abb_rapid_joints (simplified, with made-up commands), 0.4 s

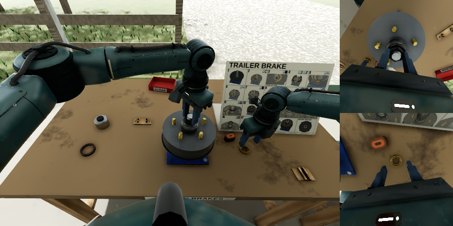R joints 89 58 -109 100 86 -70 28, 450 -303 859, 0 0 -100, 26 -97 0, 54. L joints 93 1 -93 74 94 -88 -161, 464 -67 978, 0 0 -100, 81 58 0, 35. Torso joints 406. Base. Head 0 44. Camera 111 0 1338, 72 0 -70, 0 -100 0
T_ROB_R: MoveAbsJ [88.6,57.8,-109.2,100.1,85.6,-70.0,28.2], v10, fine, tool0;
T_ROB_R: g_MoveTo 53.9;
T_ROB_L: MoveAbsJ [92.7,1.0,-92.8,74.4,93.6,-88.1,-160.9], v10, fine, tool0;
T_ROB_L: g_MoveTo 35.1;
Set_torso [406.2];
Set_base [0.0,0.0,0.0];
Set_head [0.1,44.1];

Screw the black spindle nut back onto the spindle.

T_ROB_R: MoveAbsJ [88.6,57.8,-109.2,100.0,85.6,-70.0,28.2], v10, fine, tool0;
T_ROB_L: MoveAbsJ [92.5,0.9,-92.5,74.1,93.3,-88.3,-165.7], v10, fine, tool0;
T_ROB_L: g_MoveTo 25.0;
Set_base [0.2,0.1,0.0];
